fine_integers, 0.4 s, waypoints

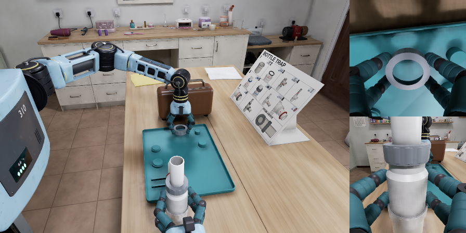R 452 -81 140, -2 100 0, 100 2 -1, 46, tips 19 -32 131, 19 31 131, -19 31 131, -19 -32 131. L 530 333 41, -1 -7 -100, 99 -11 0, 42, tips 19 29 130, 19 -29 131, -19 -30 131, -19 30 131. Base. Camera 398 -419 608, 12 83 -55, 99 -15 -1
45163,-8139,14023,-11960,-12154,-11890,4641,1883,-3202,13063,1857,3059,13075,-1857,3061,13089,-1857,-3196,13093,53039,33312,4107,23013,20649,-817,4249,1901,2949,13023,1857,-2920,13072,-1857,-2990,13081,-1857,2983,13066,0,0,0

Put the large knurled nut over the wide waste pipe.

45151,-8132,14049,-11948,-12142,-11901,3183,1883,-973,12538,1857,-335,11721,-1857,-333,11736,-1857,296,11802,51722,28639,7027,20119,20366,-4338,2749,1858,1529,12692,1857,-634,12419,-1857,-603,12434,-1857,713,12419,9,-14,1
